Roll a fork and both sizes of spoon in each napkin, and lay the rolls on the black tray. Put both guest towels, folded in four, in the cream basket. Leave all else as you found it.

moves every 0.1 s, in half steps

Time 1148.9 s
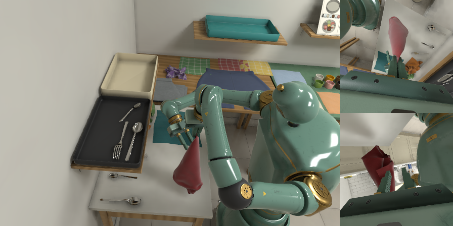C542 R538707424550545426584496554030e571693507 L536661403499599515401501489001e556643333

R500498500 L496498498496508502500
hold
hold
hold
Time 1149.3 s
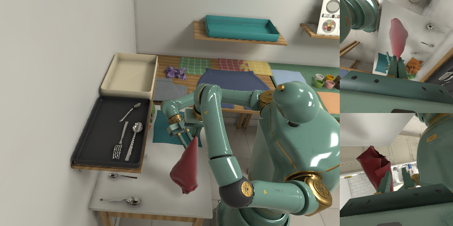C542 R538707424550545426584496554030e571692507 L535660403499599513400500493001e556642334

hold
hold
hold
hold
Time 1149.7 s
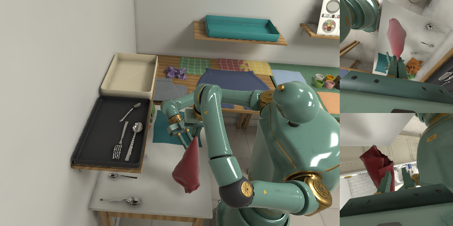C542 R538707424550545426584496554030e571692507 L535660403499599513400500493001e556642334

hold
hold
hold
hold
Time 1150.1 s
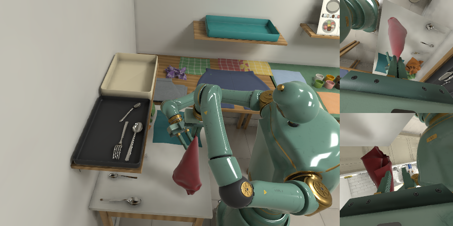C542 R538707424550545426584496554030e571692507 L535660403499599513400500493001e556642334

hold
hold
hold
hold
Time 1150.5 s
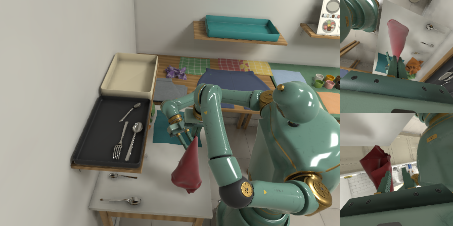C542 R538707424550545426584496554030e571692507 L535660403499599513400500493001e556642334

hold
hold
hold
hold
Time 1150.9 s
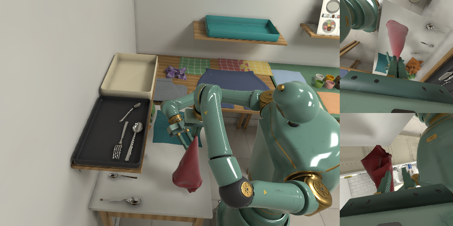C542 R538707424550545426584496554030e571692507 L535660403499599513400500493001e556642334

hold
hold
hold
hold
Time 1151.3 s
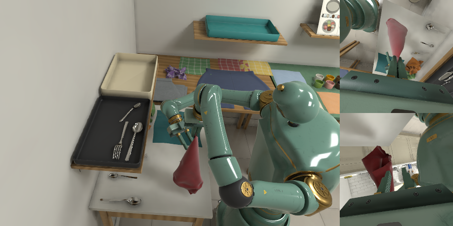C542 R538707424550545426584496554030e571692507 L535660403499599513400500493001e556642334

hold
hold
hold
hold
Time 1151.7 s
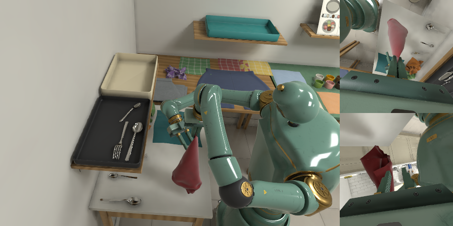C542 R538707424550545426584496554030e571692507 L535660403499599513400500493001e556642334

hold
hold
hold
hold
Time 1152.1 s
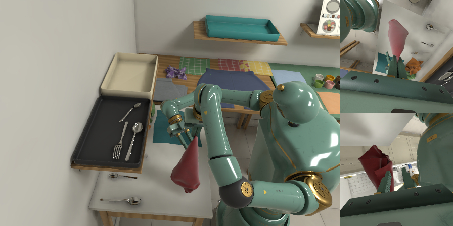C542 R538707424550545426584496554030e571692507 L535660403499599513400500493001e556642334

hold
hold
hold
hold
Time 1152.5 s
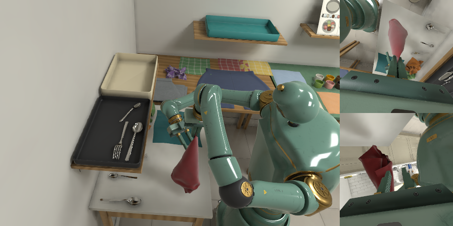C542 R538707424550545426584496554030e571692507 L535660403499599513400500493001e556642334

hold
hold
hold
hold
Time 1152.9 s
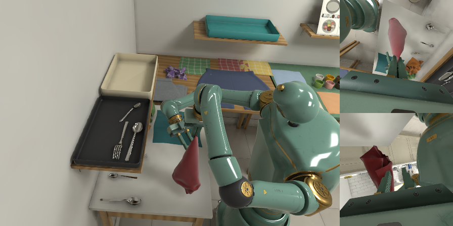C542 R538707424550545426584496554030e571692507 L535660403499599513400500493001e556642334

hold
hold
hold
hold
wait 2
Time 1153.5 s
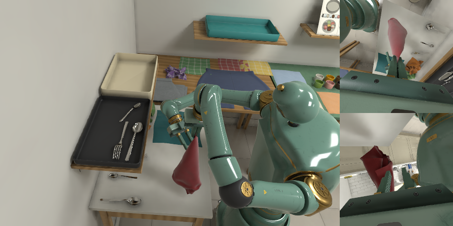C542 R538707424550545426584496554030e571692507 L535660403499599513400500493001e556642334

hold
hold
hold
hold
